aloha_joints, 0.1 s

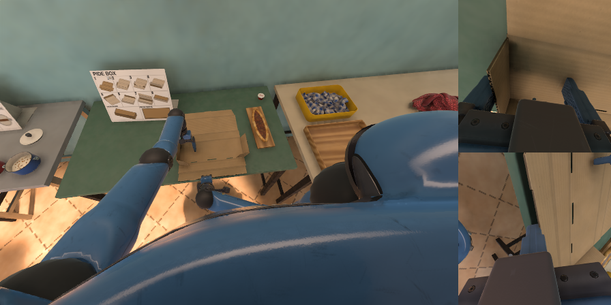R joints -57 -10 109 -34 -84 -23, 368 3 28, 60 -12 -79, 78 -15 61, 0. L joints -15 48 28 0 -94 4, 588 85 19, -29 8 -95, -20 -98 -3, 94. Torso joints 692. Base. Camera 86 -19 800, 46 -15 -88, -31 -95 0
[-0.254, 0.845, 0.480, -0.007, -1.633, 0.062, 1.00, -0.996, -0.183, 1.906, -0.602, -1.467, -0.399, 0.00, 0.692, 0.000, 0.000, 0.000]

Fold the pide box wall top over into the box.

[-0.267, 0.905, 0.311, -0.040, -1.540, 0.094, 1.00, -0.954, -0.161, 1.946, -0.588, -1.494, -0.468, 0.00, 0.691, 0.000, 0.000, 0.000]
